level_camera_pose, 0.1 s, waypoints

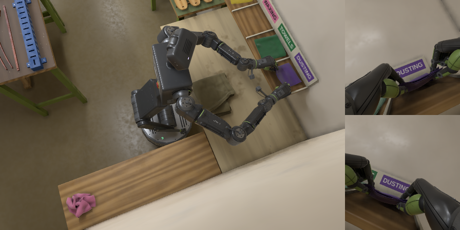R 746 1323 595, 52 59 62, 60 -77 23, 0, tips 15 37 125, 16 52 126, 6 45 63, -10 43 56, -22 42 51. L 706 1324 696, 80 59 -12, -60 76 -23, 0, tips 15 -39 126, 16 -55 127, 6 -45 63, -10 -43 56, -22 -42 51. Base. Camera 1624, 3 96 28, 100 -4 0
R687831399552559562560423523000t500500500i500500500m500500500r500500500l500500500 L676831424580559488440576477000t500500500i500500500m500500500r500500500l500500500 B500500500

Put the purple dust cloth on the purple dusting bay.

R683831398t501515495i502488496m500500501 L676831423580559489440577477000t502483494i503516494r500501501l501501501 B501500500
